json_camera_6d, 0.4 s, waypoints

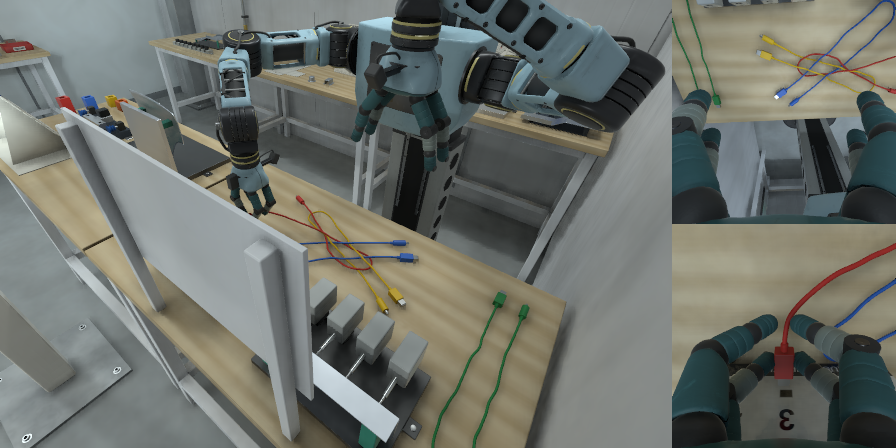R -195 -29 802, -2 76 65, 79 40 -45, 9, tips 19 -12 131, 19 13 131, -19 14 132, -19 -14 132. L 95 -123 508, -2 77 64, -75 -43 50, 112, tips 19 66 131, 19 -66 131, -19 -66 131, -19 66 131. Base. Camera 1360, 2 -77 -64
{"right": {"position": [-0.195, -0.029, 0.802], "rotation": [0.607, -0.505, 0.613, 0.794, 0.402, -0.455], "gripper": 0.009, "thumb": [0.019, -0.012, 0.131], "index": [0.019, 0.013, 0.131], "middle": [-0.019, 0.014, 0.132], "ring": [-0.019, -0.014, 0.132]}, "left": {"position": [0.095, -0.123, 0.508], "rotation": [-0.660, 0.469, -0.587, -0.751, -0.435, 0.497], "gripper": 0.112, "thumb": [0.019, 0.066, 0.131], "index": [0.019, -0.066, 0.131], "middle": [-0.019, -0.066, 0.131], "ring": [-0.019, 0.066, 0.131]}, "base": [0.000, 0.000, 0.000]}

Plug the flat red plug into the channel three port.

{"right": {"position": [-0.202, -0.017, 0.796], "rotation": [0.594, -0.516, 0.617, 0.805, 0.394, -0.444], "gripper": 0.009, "thumb": [0.019, -0.012, 0.131], "index": [0.019, 0.013, 0.131], "middle": [-0.019, -0.004, 0.124], "ring": [-0.019, 0.004, 0.124]}, "left": {"position": [0.095, -0.123, 0.509], "rotation": [-0.660, 0.469, -0.587, -0.751, -0.435, 0.497], "gripper": 0.112, "thumb": [0.019, 0.066, 0.131], "index": [0.019, -0.066, 0.131], "middle": [-0.019, -0.066, 0.131], "ring": [-0.019, 0.066, 0.131]}, "base": [0.000, 0.000, 0.000]}
